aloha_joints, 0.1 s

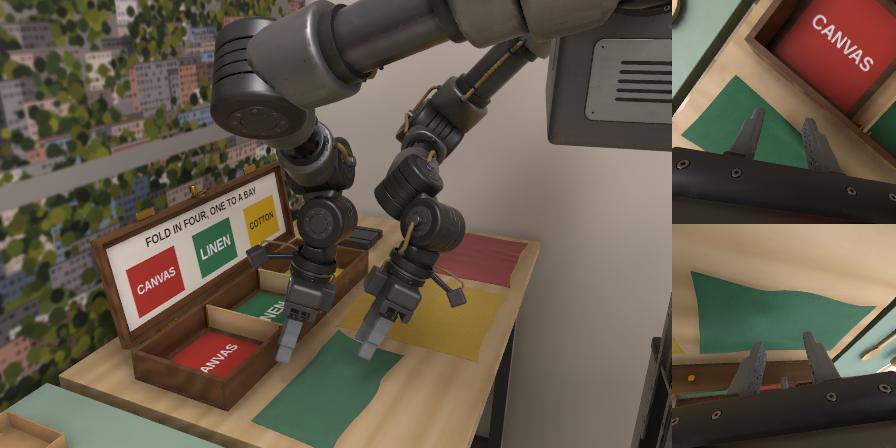R joints 43 12 -98 104 -44 -70 128, 354 20 70, 41 24 -88, -35 93 9, 44. L joints 73 -6 -126 82 -66 -28 22, 467 67 70, 27 19 -94, 33 -94 -10, 44. Torso joints 944. Base. Camera 152 756 553, 30 -89 -35, -95 -32 -1
[1.270, -0.099, -2.202, 1.425, -1.155, -0.493, 0.383, 0.40, 0.749, 0.206, -1.709, 1.813, -0.773, -1.228, 2.238, 0.40, 0.944, 0.000, 0.000, 0.000]

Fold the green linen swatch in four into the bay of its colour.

[1.275, -0.072, -2.202, 1.496, -1.059, -0.507, 0.055, 0.40, 0.526, 0.080, -1.454, 1.684, -0.881, -1.498, 2.355, 0.40, 0.944, 0.000, 0.000, 0.000]
